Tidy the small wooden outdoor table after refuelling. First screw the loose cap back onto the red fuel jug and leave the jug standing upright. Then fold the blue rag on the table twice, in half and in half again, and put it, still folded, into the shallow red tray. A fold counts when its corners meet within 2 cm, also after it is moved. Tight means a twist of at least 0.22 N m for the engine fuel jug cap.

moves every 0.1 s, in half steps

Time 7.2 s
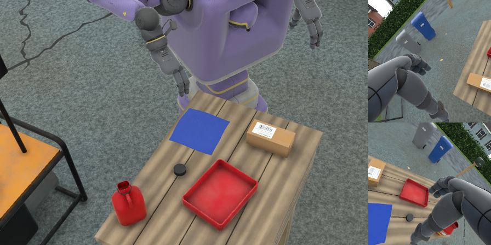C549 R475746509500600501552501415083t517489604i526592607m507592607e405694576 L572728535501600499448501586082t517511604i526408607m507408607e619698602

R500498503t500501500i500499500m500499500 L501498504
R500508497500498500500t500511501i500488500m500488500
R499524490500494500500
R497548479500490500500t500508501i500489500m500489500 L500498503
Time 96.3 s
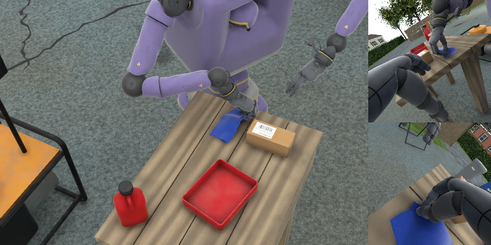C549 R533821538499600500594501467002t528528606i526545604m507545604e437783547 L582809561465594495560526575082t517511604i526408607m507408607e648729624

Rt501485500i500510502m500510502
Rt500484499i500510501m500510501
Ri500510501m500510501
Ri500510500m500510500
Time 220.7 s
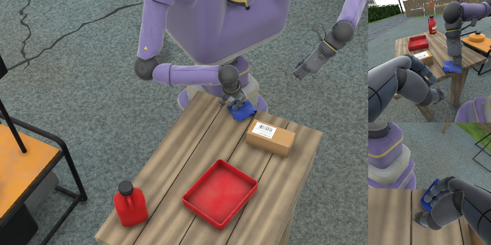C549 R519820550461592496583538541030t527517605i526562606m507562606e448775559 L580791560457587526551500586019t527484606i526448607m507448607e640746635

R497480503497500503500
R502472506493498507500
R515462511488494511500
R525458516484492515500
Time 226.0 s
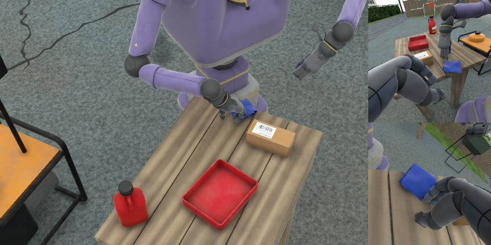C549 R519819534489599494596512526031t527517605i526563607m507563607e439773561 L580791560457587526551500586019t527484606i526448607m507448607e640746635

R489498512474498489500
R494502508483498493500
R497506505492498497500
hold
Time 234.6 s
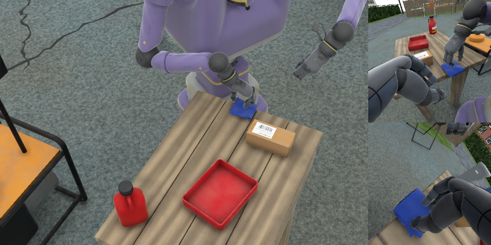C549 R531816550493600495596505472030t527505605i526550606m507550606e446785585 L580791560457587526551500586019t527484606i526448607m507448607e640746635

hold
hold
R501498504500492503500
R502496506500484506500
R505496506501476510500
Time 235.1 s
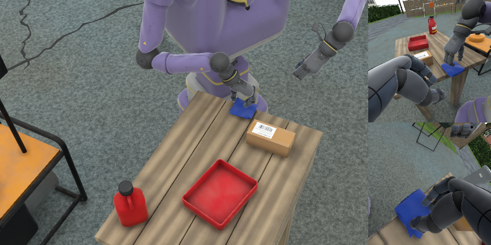C549 R532816550490599494597508479030t527505605i526550606m507550606e446784583 L580791560457587526551500586019t527484606i526448607m507448607e640746635

R509498508501470513500
R509498510499466514500
R509496510499464514500
R509496510501466516500
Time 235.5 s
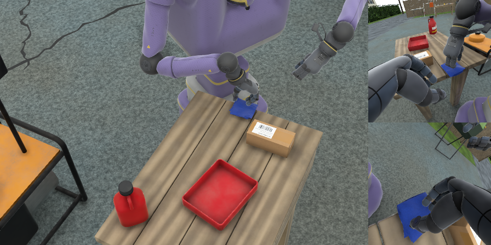C549 R534816552481598491598519505030t527505605i526550606m507550606e451783574 L580791560457587526551500586019t527484606i526448607m507448607e640746635

R508498512501466516500
R508498512501466513500
R506498510501466513500
R506500510501466513500
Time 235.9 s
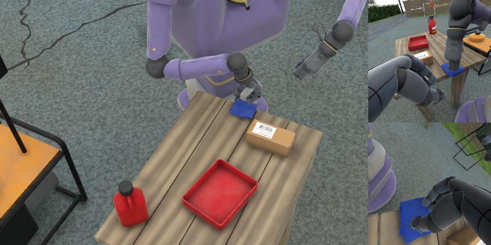C549 R535816554474595485591529530030t527505605i526550606m507550606e456781567 L580791560457587526551500586019t527484606i526448607m507448607e640746635

R508502509499466514500
R509504513498466515500
R509504516494466514500
R509506516491468514500
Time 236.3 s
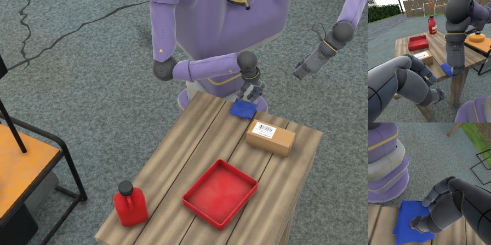C549 R537817556469592475576540551030t527505605i526550606m507550606e463780562 L580791560457587526551500586019t527484606i526448607m507448607e640746635

R508510515489468515500
R508512515489468515500
R506512513489468515500
R506512513489468515500
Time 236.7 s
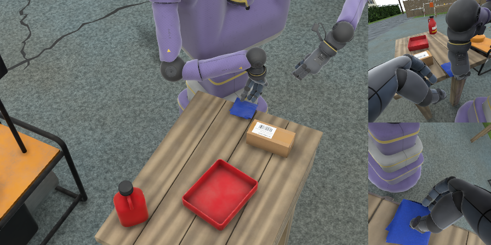C549 R539820558467585459557552563030t527505605i526550606m507550606e470779560 L580791560457587526551500586019t527484606i526448607m507448607e640746635

R505514512491470514500
R502518511491474511500
R501524510493478507500
R502520509494484502500
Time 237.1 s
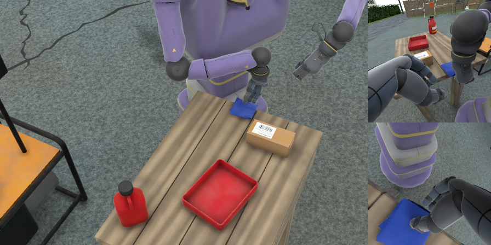C549 R540825560470580448540560569030t527505605i526550606m507550606e475778559 L580791560457587526551500586019t527484606i526448607m507448607e640746636

R501514504494490502500
R500506503
hold
hold
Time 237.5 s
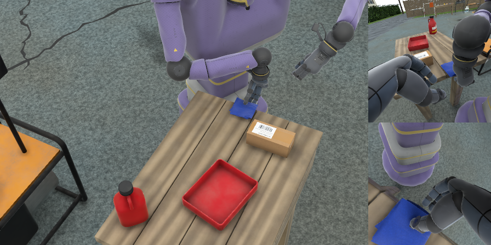C549 R540826560470579446537562569030t527505605i526550606m507550606e476778560 L580791560457587526551500586019t527484606i526448607m507448607e640746636

R497502503491500505500
R497508503480500510500
R496506496480500510500
R491502490487500506500
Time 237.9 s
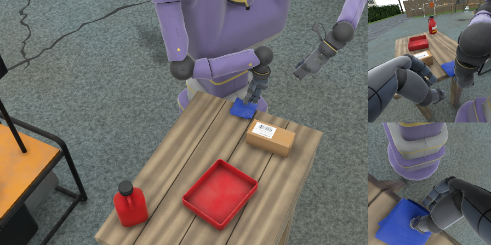C549 R540827559466570437533572561030t527505605i526550606m507550606e478778560 L580791560457587526551500586019t527484606i526448607m507448607e640746636

R487500485
R487494482501500499500
R490486485507500496500
R492480491510500494500
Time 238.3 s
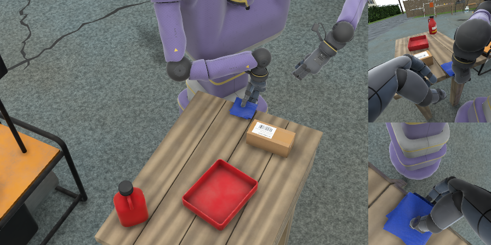C549 R537826556467572439534570563030t527505605i526550606m507550606e476777558 L580791560457587526551500586019t527484606i526448607m507448607e640746635

R496478496512500492500
R497480497512500495500
hold
R499494501501500499500
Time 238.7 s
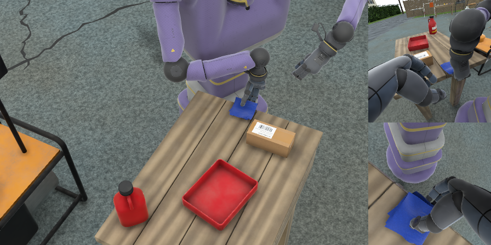C549 R537823555469576443536565567030t527505605i526550606m507550606e473777557 L580791560457587526551500586019t527484606i526448607m507448607e640746636

hold
hold
Rt500512500i500493497m500493497
Rt498516501
Rt498520500
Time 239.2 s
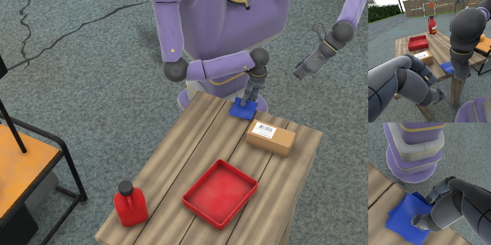C549 R537823555469576443536564567018t527512606i526546605m507546605e473777557 L580791560457587526551500586019t527484606i526448607m507448607e640746636

Rt499518499
Rt501519497
Rt501518496
hold
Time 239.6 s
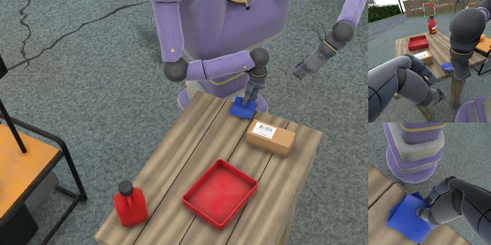C549 R537823555469576443536564567002t526527606i526545604m507545604e473777557 L580791560457587526551500586019t527484606i526448607m507448607e640746635

hold
hold
R499490501501500499500
R496478498506500498500
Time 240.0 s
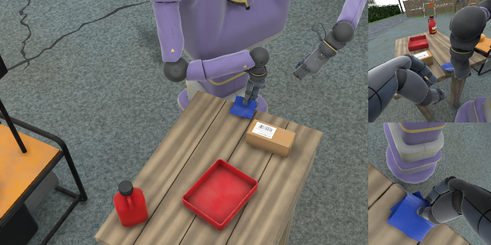C549 R537822556470577444537564568002t526529606i526546605m507546605e473777557 L580791560457587526551500586019t527484606i526448607m507448607e640746635

R492462491509500495500e489496494
R488448484515500492500
R483440475519500488500
R478440463522500489500
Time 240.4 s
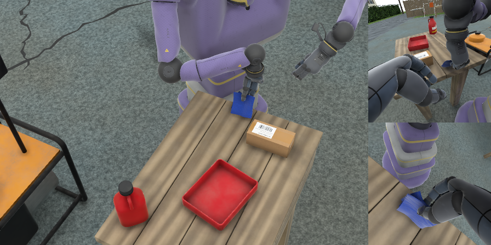C549 R534811551475585454541552575001t526529606i526546605m507546605e469775554 L580791560457587526551500586019t527484606i526448607m507448607e640746636

R473448455522500489500
R470456449520500490500e460464458
R469470450518500490500e460464461
R472482453516500491500
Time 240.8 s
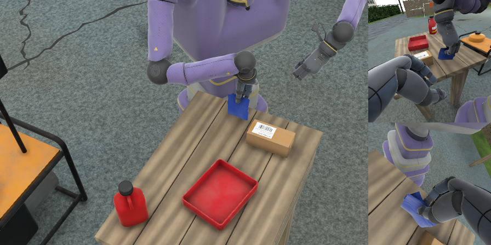C549 R528803540483593467544537582001t526529606i526546605m507546605e460768546 L580791560457587526551500586019t527484606i526448607m507448607e640746636

R478492466513500494500
R487496477509500495500
R494498490
hold
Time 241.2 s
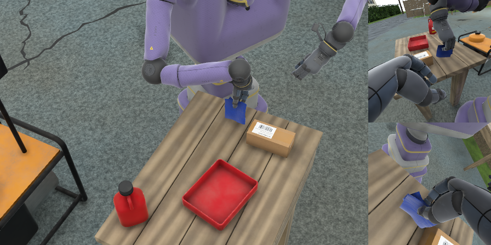C549 R526803536486595473545531584001t526529606i526546605m507546605e456766545 L580791560457587526551500586019t527484606i526448607m507448607e640746636

hold
hold
hold
hold
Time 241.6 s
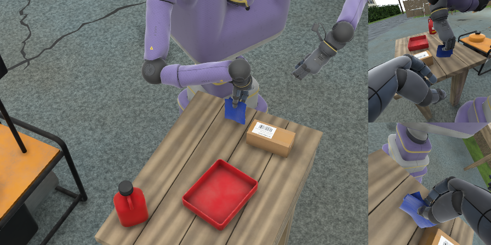C549 R526803536486595473545531584001t526529606i526546605m507546605e456766545 L580791560457587526551500586019t527484606i526448607m507448607e640746636

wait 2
R499498501500502500500
R499498501500508497500
R499498499502516493500
R500498497502524487500
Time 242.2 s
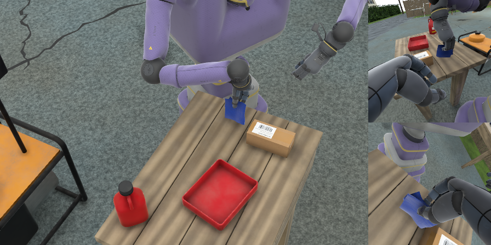C549 R526803536486596474551529581001t526529606i526546605m507546605e455767546 L580791560457587526551500586019t527484606i526448607m507448607e640746636

R500498497501530486500
R499498499502534485500
R499498496502534485500
R500498497502534485500
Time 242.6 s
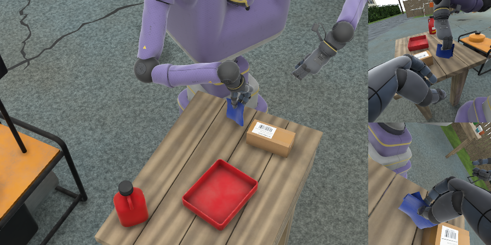C549 R526803535491597478572521566001t526530606i526546605m507546605e449768550 L580791560457587526551500586019t527484606i526448607m507448607e640746636

R500498497502534485500
R499498496502534485500
R499498496502534485500
R500498497502534485500
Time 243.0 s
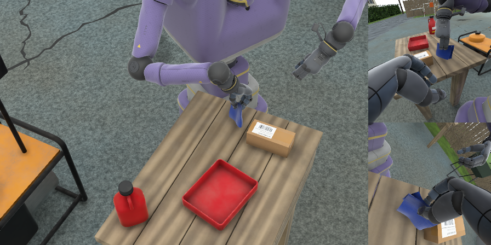C549 R527803534497598482588511545001t526530606i526546605m507546605e443770555 L580791560457587526551500586019t527484606i526448607m507448607e640746636

R499500499502534485500
R499500499501532483500
R499498499502532485500
R500498497502534485500e491518541
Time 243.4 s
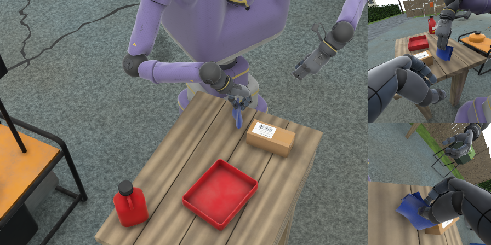C549 R527803533505599483598499522001t525530606i526547605m507547605e438773562 L580791560457587526551500586019t527484606i526448607m507448607e640746635

R500498497502534485500
R500498500502534485500
R499500499502534485500
R499500499502534485500
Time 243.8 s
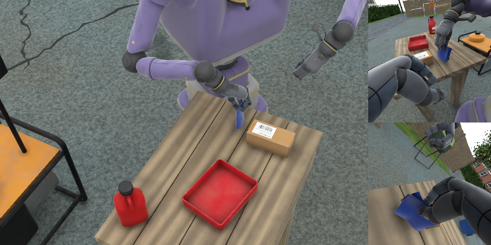C549 R527804532512598483599487495001t525530606i526547605m507547605e436777572 L580791560457587526551500586019t527484606i526448607m507448607e640746635

R500498497502534485500
R500498497502534485500
R499500499501534486500
R499500499501534486500
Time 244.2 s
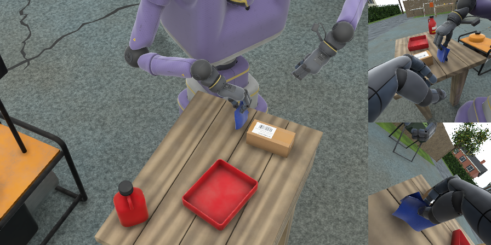C549 R527804531519596481592476470001t525530606i526547605m507547605e437781584 L580791560457587526551500586019t527484606i526448607m507448607e640746635

R500498500502534485500
R501498499502534485500e537520569
R500498497501532486500
R500500500502528487500
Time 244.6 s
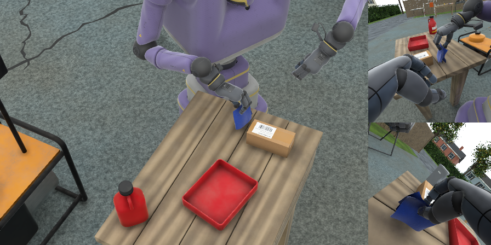C549 R528804530524594477578467447001t525530606i526547605m507547605e444785599 L580791560457587526551500586019t527484606i526448607m507448607e640746635

R499500501501524489500e523506538
R500498500500518492500
R500498500500512494500e506502510
hold
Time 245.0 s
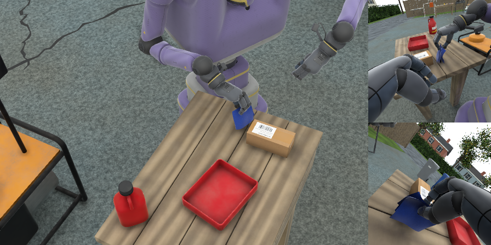C549 R528804530527593474568463437001t525530606i526547605m507547605e448786605 L580791560457587526551500586019t527484606i526448607m507448607e640746635

hold
hold
hold
R491510508493500493500
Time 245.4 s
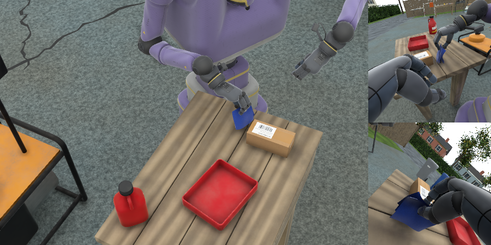C549 R528804530527593474567463436001t525530606i526547605m507547605e447786605 L580791560457587526551500586019t527484606i526448607m507448607e640746635

R481522517488500487500
R471524528489500488500
R465522533
R461520537
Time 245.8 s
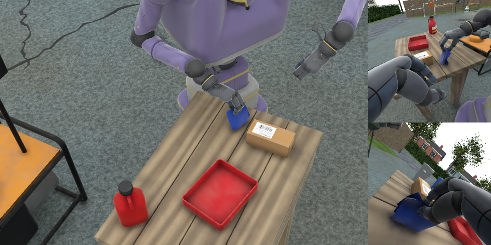C549 R523809535534589468564454439001t525530606i526547605m507547605e439782613 L580791560457587526551500586019t527484606i526448607m507448607e640746635

R460518539501500501500
R460522539504500504500
R463526536505500506500
R467528532507500507500
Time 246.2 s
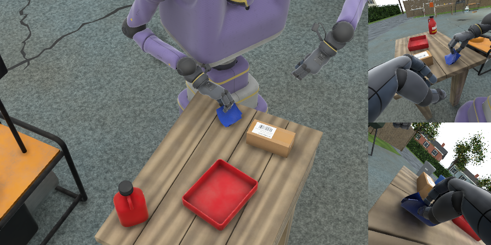C549 R514814543531590470566457438001t525530606i526547605m507547605e432777620 L580791560457587526551500586019t527484606i526448607m507448607e640746635

R473528527507500507500
R481524517507500507500
R488520511505500506500
R493510507
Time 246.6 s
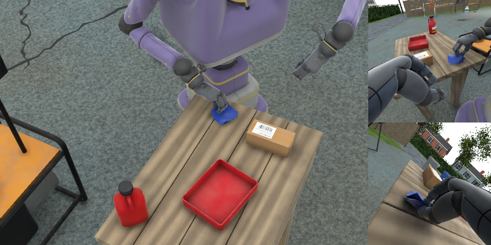C549 R510820547527593475568463436001t525530606i526547605m507547605e429775622 L580791560457587526551500586019t527484606i526448607m507448607e640746635

R498502504501500501500
hold
hold
Rt502496500i500507502m500507502
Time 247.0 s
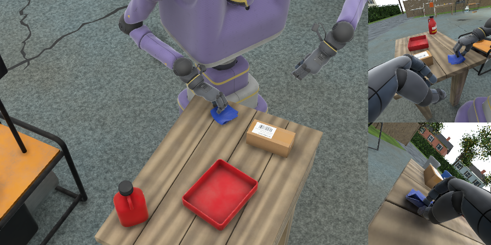C549 R509821548526593475568464436002t525530606i526547605m507547605e429775622 L580791560457587526551500586019t527484606i526448607m507448607e640746635

Ri500509501m500509501
Ri500509501m500509501
R499498501i500509501m500509501
Rt500499500i500510501m500510501
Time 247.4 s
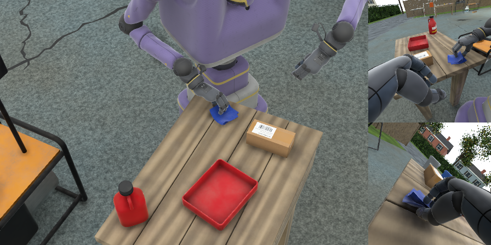C549 R509821548526593475568464436016t527526606i526558606m507558606e429775622 L580791560457587526551500586019t527484606i526448607m507448607e640746635

Ri500510501m500510501
Ri500510500m500510500
Ri500510500m500510500
hold
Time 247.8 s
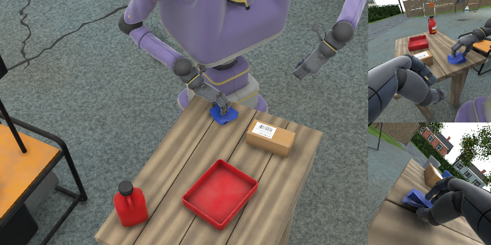C549 R509821548526593475568464436028t527526606i526570607m507570607e429775622 L580791560457587526551500586019t527484606i526448607m507448607e640746635

hold
hold
hold
R494492505503500503500
R489486512507500507500
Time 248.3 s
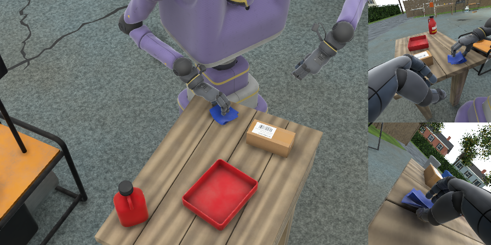C549 R509820548525594476568465436031t527525606i526572607m507572607e429774623 L580791560457587526551500586019t527484606i526448607m507448607e640746635

R488480513511500512500
R488474513516500518500
R491468508520500520500
R497468503520500520500
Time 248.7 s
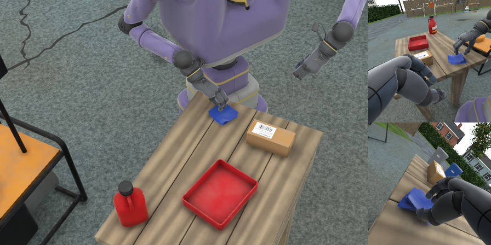C549 R506815551514598487571481433031t527525606i526572607m507572607e429775621 L580791560457587526551500586019t527484606i526448607m507448607e640746635

R499480501512500513500
hold
R500498503501500501500
hold
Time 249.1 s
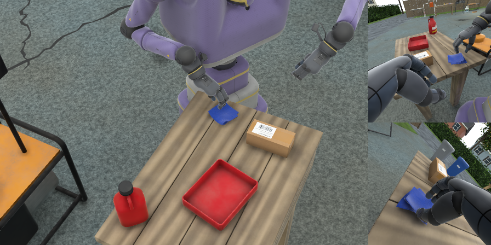C549 R506813551507599493572490432031t527525606i526572607m507572607e431777619 L580791560457587526551500586019t527484606i526448607m507448607e640746635

hold
R503500516506500510500
R508500530512500519500
R509504535513500521500
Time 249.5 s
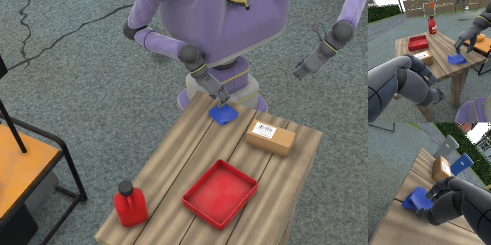C549 R507813554500600498573498431031t527525606i526572607m507572607e434779618 L580791560457587526551500586019t527484606i526448607m507448607e640746635

R508508533512500519500
R504512526509500513500
R499514514505500506500
R494514511
